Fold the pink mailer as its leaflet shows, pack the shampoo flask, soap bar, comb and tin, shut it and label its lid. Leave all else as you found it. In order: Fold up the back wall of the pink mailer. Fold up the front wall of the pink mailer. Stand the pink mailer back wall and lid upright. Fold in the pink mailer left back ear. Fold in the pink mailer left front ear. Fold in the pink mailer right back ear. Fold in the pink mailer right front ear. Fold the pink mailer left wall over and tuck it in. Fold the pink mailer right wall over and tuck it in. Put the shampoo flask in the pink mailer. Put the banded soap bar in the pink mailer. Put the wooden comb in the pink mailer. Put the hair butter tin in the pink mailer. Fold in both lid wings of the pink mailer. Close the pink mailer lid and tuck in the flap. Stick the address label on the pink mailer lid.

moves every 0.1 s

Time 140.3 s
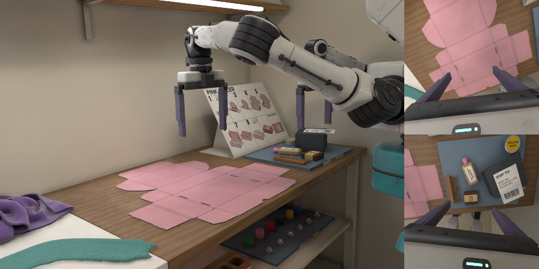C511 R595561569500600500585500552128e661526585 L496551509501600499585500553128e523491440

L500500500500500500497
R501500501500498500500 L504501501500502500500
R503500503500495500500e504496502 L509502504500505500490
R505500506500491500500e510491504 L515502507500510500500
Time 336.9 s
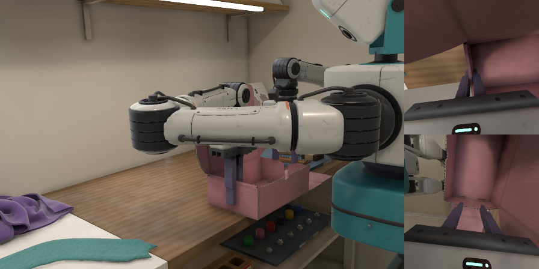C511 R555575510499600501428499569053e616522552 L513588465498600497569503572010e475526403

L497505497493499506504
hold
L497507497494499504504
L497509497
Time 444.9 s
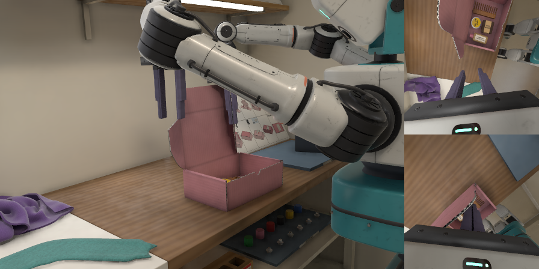C511 R518548522507600494599492486002e588490528 L477533469499600499591500459040e483490398

R491501502502517500500
R491500502502517499500
R493500502501514499500
R495500502501509500500
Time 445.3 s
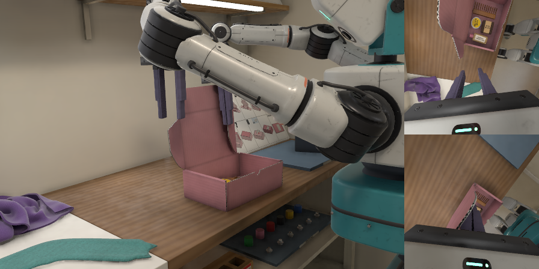C511 R514548523507600494592492463002e585490525 L477533469499600499591500459040e484491399

R498500501501505500500
hold
hold
R501499499500497500500
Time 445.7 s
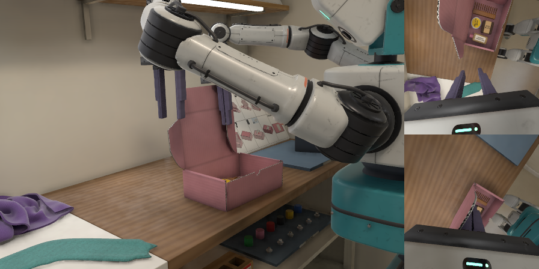C511 R514548523506600494591492459002e585490524 L477533469499600499591500459040e484491399

R503499499500493500500
R506499498500488501500
R508499498499485501500
R509499498499484500500
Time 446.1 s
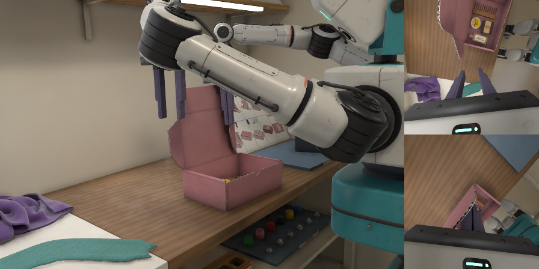C511 R516548522506600494596493472002e587490526 L477533469499600499591500459040e484491399

R509499498499484500500e508496505
R509499499499483501500
R509499500499483501500
R509499501499484500500
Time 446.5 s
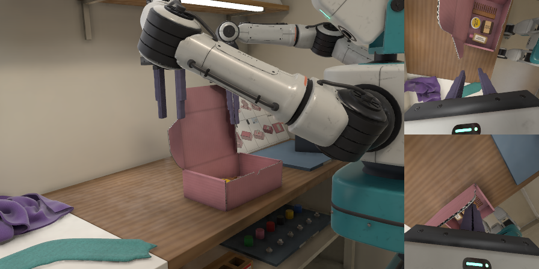C511 R520547522506600494600494498002e591489529 L477533469499600499591500459040e483490398

R509498501499484500500
R509499501499484501500
R509499502499484501500
R508499502499484501500
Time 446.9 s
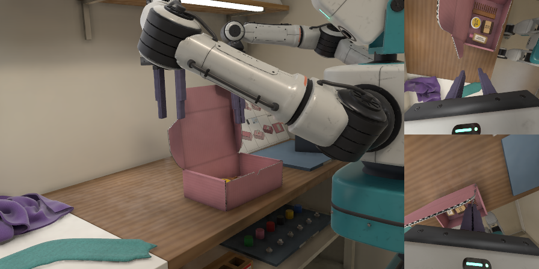C511 R524547522506600494597495526002e594490533 L477533469499600499591500459040e483490398

R508500503499484501515e507499504
R506500502499488501509
R504499501499492500515
R503500502500494500500
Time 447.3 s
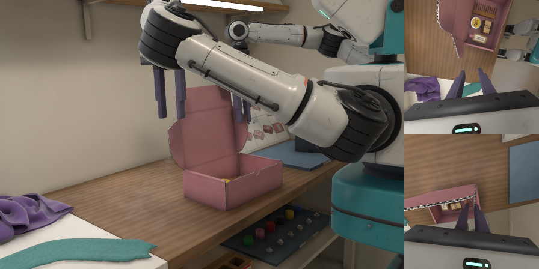C511 R527547523506600494590497543016e597490534 L477533469499600499591500459040e483491399

R502500502500495500500
R502496501500496500508
R501491501500497500500
R500486502499497500500
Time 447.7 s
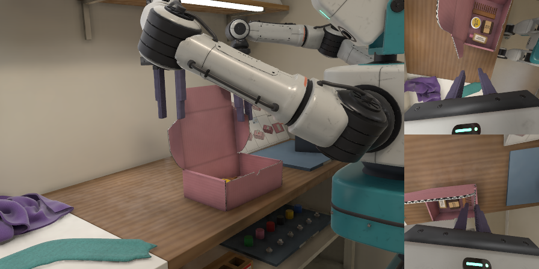C511 R528545524506600494587497550019e598490534 L477533469499600499591500459040e483491399

R500484502499498500500
R500486501500499500500
R500489500
R500494500500499500500
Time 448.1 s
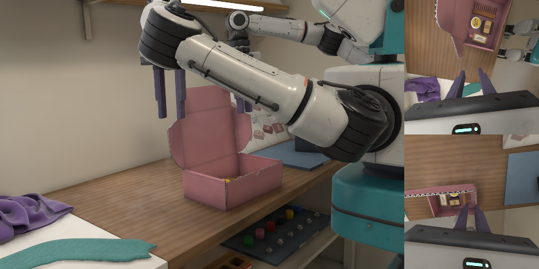C511 R528539524507600494586498552019e597488533 L477533469499600499591500459040e483491399

hold
hold
hold
hold
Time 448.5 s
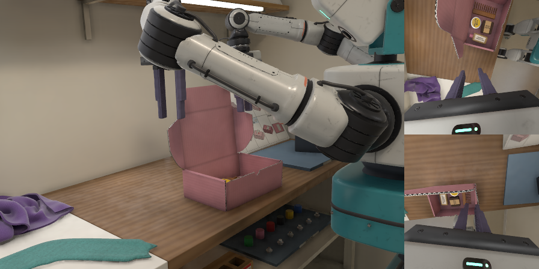C511 R528539525506600494585498552019e597488533 L477533469499600499591500459040e483491399

R501500501500497500505 L499502505499501499503
R503500503500493501503 L497504510499501499496
R505501505500489501500 L495507515498502498500
R507501505499487501504 L494508519498503498491
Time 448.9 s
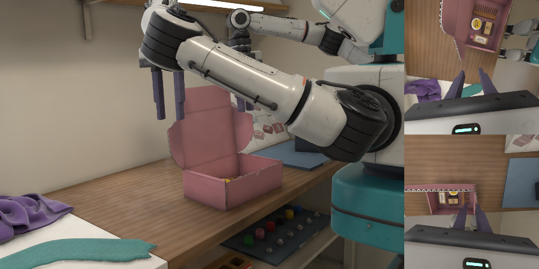C511 R529539526506600494580499561024e598488534 L475535473501600497590498457043e484491404

R507501505499485501500e507500505 L494509521498503498500
R506502505499485501500 L494509520498502498497
R505503503499488501500 L495510516498502498500
R504506503500490500500 L497511512499502499500
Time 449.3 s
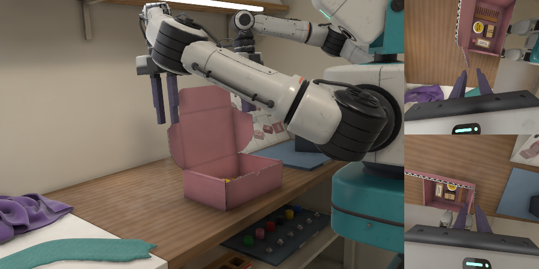C511 R532540528506600494565501576023e601489536 L473539481505600493589493454030e487494416

R503508502500494500500 L498512508
R502510500 L499512504500500500497
R501511499 L500513501
R501512499 L501514500
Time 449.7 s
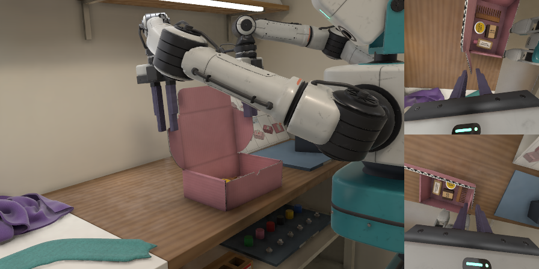C511 R533544528506600494561501579023e602491538 L473545484505600492588492453027e486497418

R501510500 L501511499
R501507500 L500508500
R500503499 L500504500
hold
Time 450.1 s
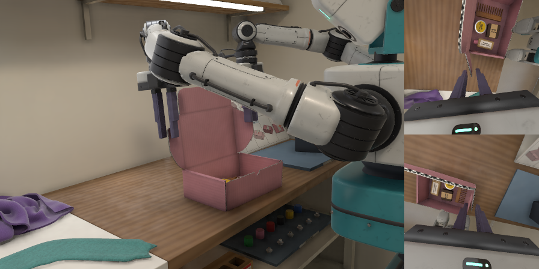C511 R533547528506600494561501579023e603493539 L473548483505600493588492453027e485498416

hold
R500500500
R500500500500500500477 L500500500500500500473
hold
R500500500
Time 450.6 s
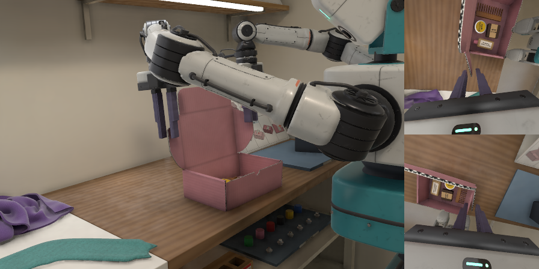C511 R533547528506600494561501579016e603493539 L473548483505600493588492453027e485498416

hold
hold
hold
hold
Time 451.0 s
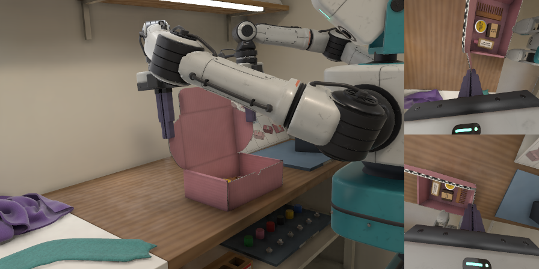C511 R533547528506600494561501579002e603493539 L473549483505600493588492454002e485498416

hold
L502499500500497501500
R500500500500501500500 L504499499500493501500
R499500499500502500500 L505499498500489501500e500494494
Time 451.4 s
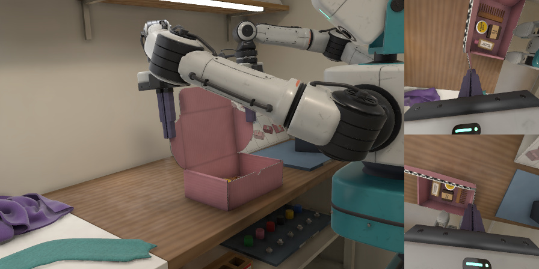C511 R533547528505600495562501578002e603493539 L474548483506600493592492461002e485498416

R499500499500503499500 L507499497500486502500
R499500498500503499500 L508499497499484502500
R500499498499503499500 L508499498499483501500
R500499498499502499500 L508499498499483501500
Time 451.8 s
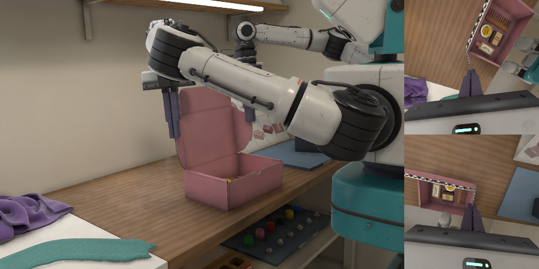C511 R532547527506600495565500576002e602493539 L477548482506600492598493481002e485496414

R499500499500502499500 L508499498499484502500
R499499499500503499500 L508499499499484502500
R499499499500503499500 L508499500499484501500
R500499499500503500500 L508499500499483502500
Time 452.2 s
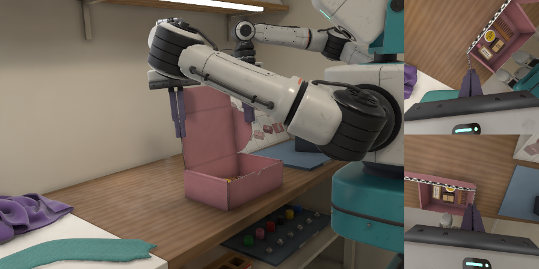C511 R532547527506600495568500573002e601492538 L482548482506599492599494509002e485495413

R500500498500503500500 L508499501499483502500e503493498
R500500499500503499500 L508499501499483502500
R499500499500504499500 L507500502499483501500
R499500499500504499500 L507500503499483501500
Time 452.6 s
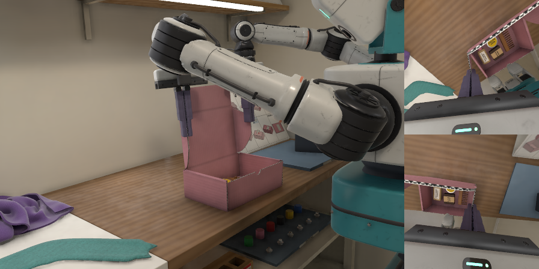C511 R531547526506600495572499570002e601492538 L486548482507599492594496533002e486493413

R500500500500503500500 L507499503499483502500
R500500500500503500500 L507500503499483502500
R499500499500504499500e499496497 L507500504499483502500
R499500499500504499500 L506499504499483502500
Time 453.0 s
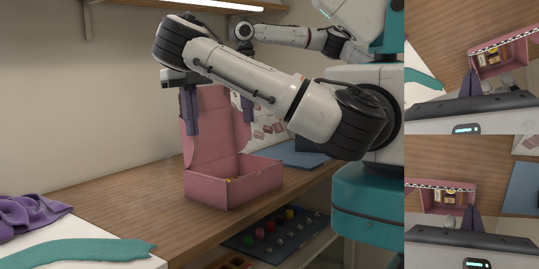C511 R531547525506600495575499567002e601491537 L489548484507599492583499556002e487492414

R500500500500503500500 L506499504499483502500
R500500500500503500500 L505500505499483502500e506494503
R499500500500504499500 L504500505499483501500
R499499500 L503500504499486501500
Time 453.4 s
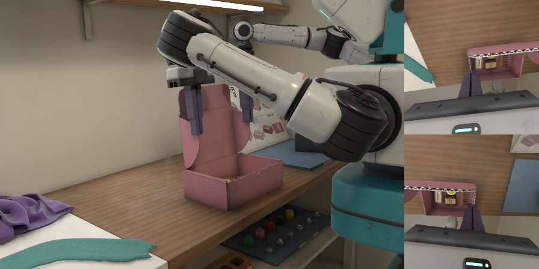C511 R530547525506600495577499564002e600491537 L492548486507599493569500572002e489490416

R500500500500503500500 L502500503500489501500
R501500500500502500500
L499500500500497501500
hold
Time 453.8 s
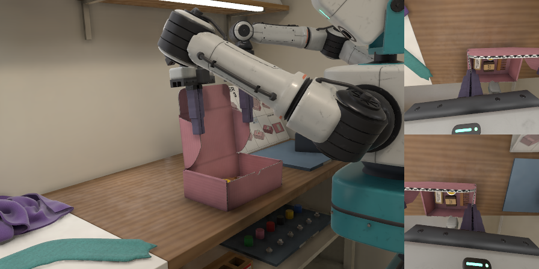C511 R530547525506600495578499563002e600491537 L493548488507599493562501578002e490490417

hold
R502501499501501501500 L500501498502499503500
R504502497504501503500 L502503496504499505500
R507504495506501506500 L504505494506500507500
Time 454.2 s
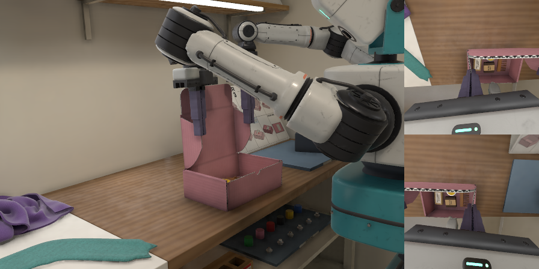C511 R531548524502600499578499563002e602490537 L494548487503600497562500579002e489489414

R508505493507501507500 L506506492508500508500
R508506492507501508500 L507507492508499509500
R508507492507500508500 L506508492508499509500e498492477
R508508493508500508500 L506509492509500509500
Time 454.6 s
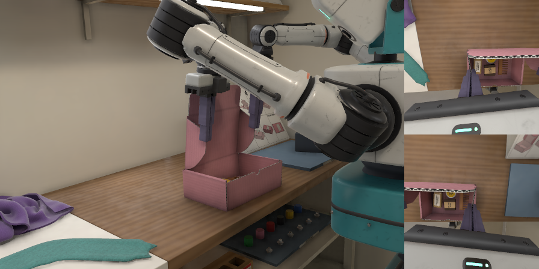C511 R534551521490599510578501563002e611488540 L497551484492599508562499578002e487486404

R508508493508501508500 L506509492509500509500
R507509493508501508500e514493500 L506509492509499509500
R507509494508500508500 L505509493509499509500
R507510494508500508500 L504509494509499509500
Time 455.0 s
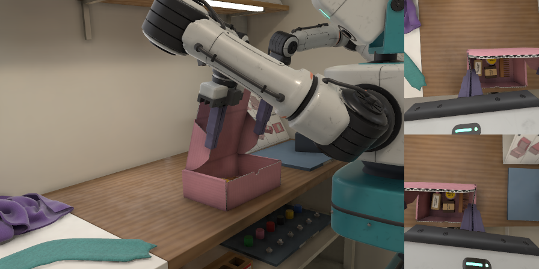C511 R537555517476594525577503563002e617485540 L500556480477595523562496578002e486485396

R506510495508501508500 L504510494509499509500
R506511495508501508500 L504510494509500509500
R506511496508501508500 L503510495509500509500
R505510497506501506500 L503509496507499507500e503496497
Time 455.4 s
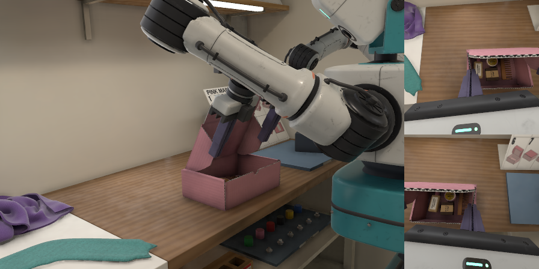C511 R540560515464586537577505564002e618484539 L502560478465587536563494577002e486484392

R504507498504501504500 L502506497505499504500
R502504499 L500503498
L499501498501500501500
R501501500
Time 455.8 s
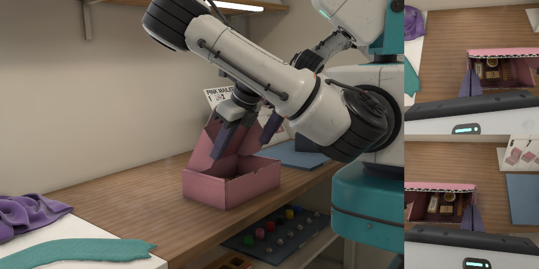C511 R540561515462584539577505563002e617483539 L503562477463585538564494577002e487483392

R501501500500500500500
hold
hold
R501501500499501500516
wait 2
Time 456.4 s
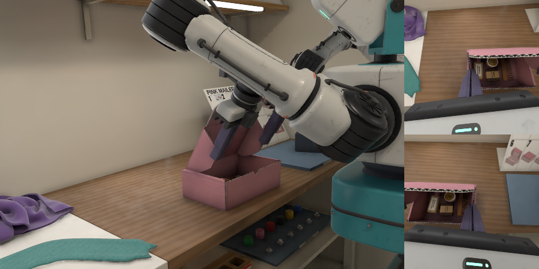C511 R540561514462584539577506564002e617484539 L503562477463585538564494577002e487483392

hold
R500500500
hold
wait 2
R500499499
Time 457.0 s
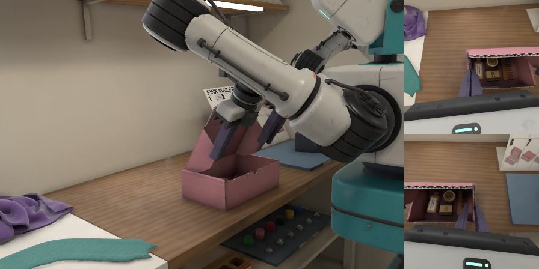C511 R540561515462584539577506563018e617484539 L502562477462585538563494577002e487483392

R502496498500499499504e502494497
R505491497501499499500
R508486496501498499500
R511483497500498499500
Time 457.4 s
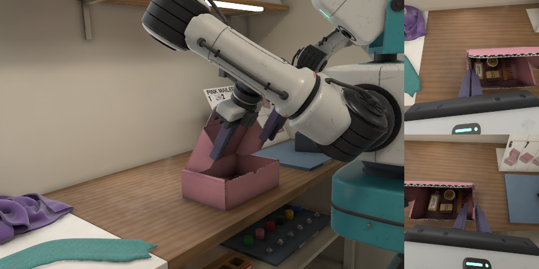C511 R542558513462584539576504565022e620481538 L502562477462585538563494577002e487483392

R512484502494499501500
R513487507487500502500
R515489513483501502500
R515490515483502502500
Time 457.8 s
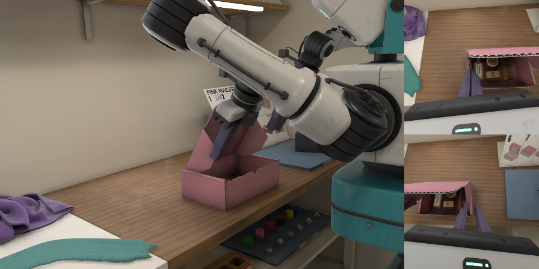C511 R548552515460588528576514564022e636488543 L502562477462585538563494577002e487483392

R514491514483501503505
R512492513483501503500
R510492511482501502500
R507492509482501502500
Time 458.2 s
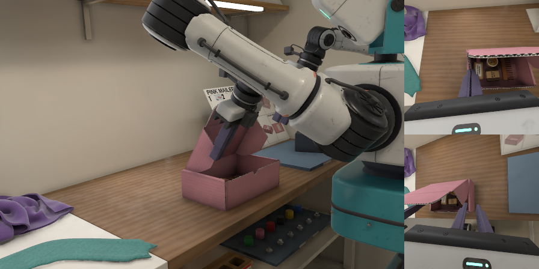C511 R554547522456590501575536555027e653500546 L503562477462585538563494577002e487483392

R504493507483501502500
R501494505483500502500
R499494503483500502500
R498495502483500502503
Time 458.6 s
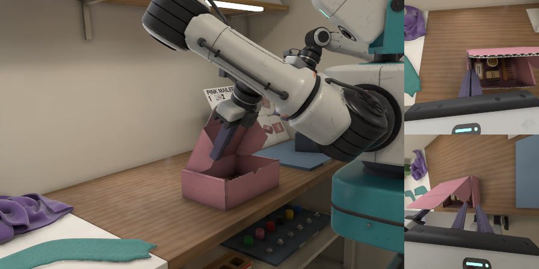C511 R555545525453585477574552542027e658507547 L503562477462585538563494577002e487483392

R498495501483500503500
R499495501482501503500
R499495501482501502496e503506500
R498494502483500502500
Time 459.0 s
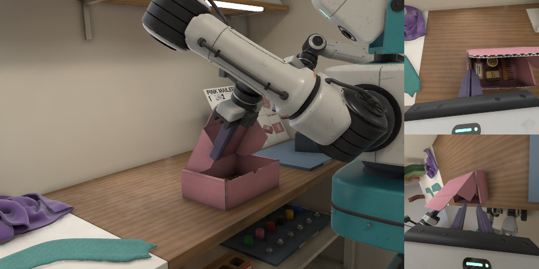C511 R554542525450574455572564526030e660512547 L503562477462585538563494577002e487483392

R497494502483500503500
R498495502483500503500
R499495502483500502500
R499494501483500502500
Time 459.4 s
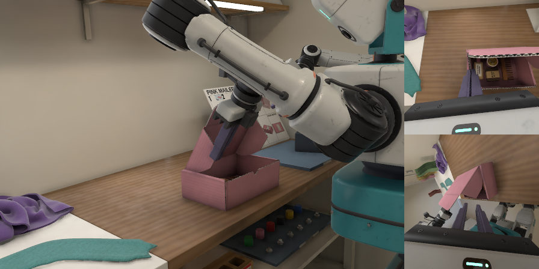C511 R554540526447558438569572507025e660515548 L503562477462585538563494577002e487483392

R498494501482500503500
R498494501482500503505
R497495500483500503500
R496495499483500502500e495521504
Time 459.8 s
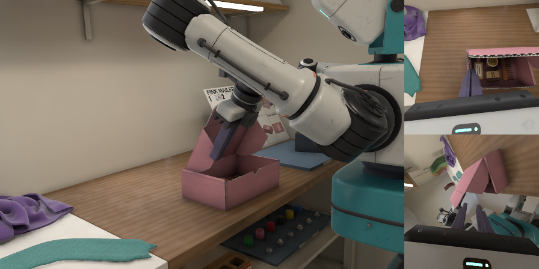C511 R553537527445536425566574488030e659519549 L503562477462585537563494577002e487483392

R496496498483500502497e494532504 Le500500499
R496498497484500502500e493536502
R494497495484500502500e493538500
R492498494483500503507e492540498
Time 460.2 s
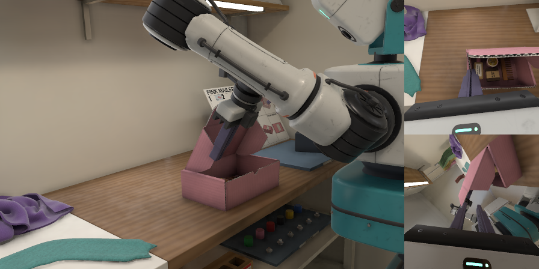C511 R551536526444518419564571472030e656535550 L503562477462585537563494577002e487483392

R491498493482500503500e491541495
R490498492482500503500e491541493
R490499491483501503500e491540490
R490498491483500502500e491540488
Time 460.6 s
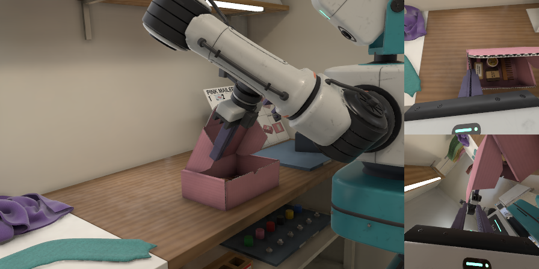C511 R547535522444493418561564453027e652553547 L502562477462585538563494577002e487483392

R492498492485500502500e491533488
R494499494488500502500
R497499497493500501500e497513494
hold
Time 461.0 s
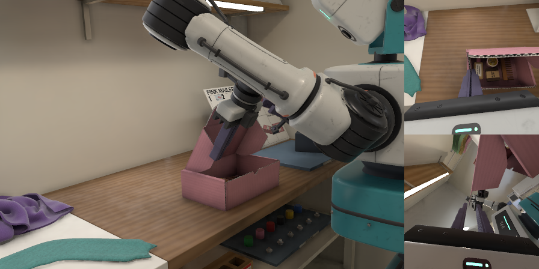C511 R544535519444475421559555441027e649563543 L503562477462585537563494577002e487483392

hold
hold
R497499497500500500503
R494497494500499500496e492506498
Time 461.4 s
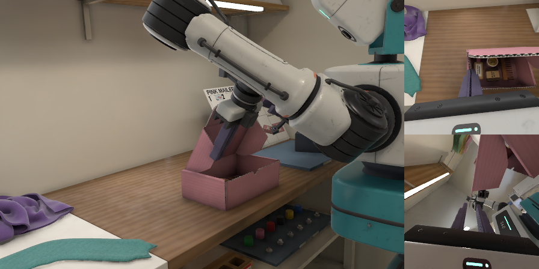C511 R543535519444474421559554440027e649564543 L503562477462585537563494577002e487483392

R490495491e487511496
R488495489499499499491e486512495
R490495488e488512495
R492496489500500500497e490511494
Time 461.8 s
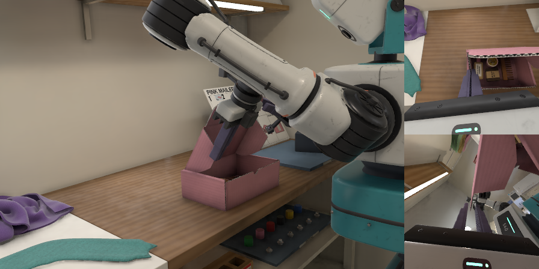C511 R538532515445474420561553441021e643569541 L502562477462585537563494577002e487483392

R494496491
R496497493e494507496
R498499497
hold
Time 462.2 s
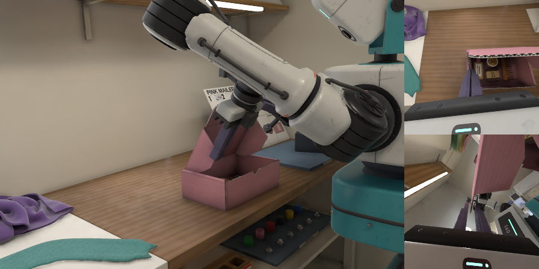C511 R536531512445474421560553441019e640572539 L502562477462585538563494577002e487483392

hold
hold
R500499499500500500494
R500498499500500500480e498504498
hold
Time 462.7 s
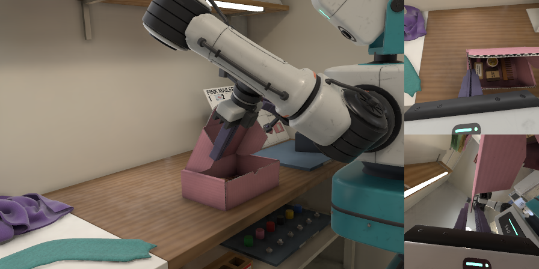C511 R537531512445474421560554441019e640572539 L503562477462585537563494577002e487483392

hold
hold
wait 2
L500500500501499500515
L500500500501499500514
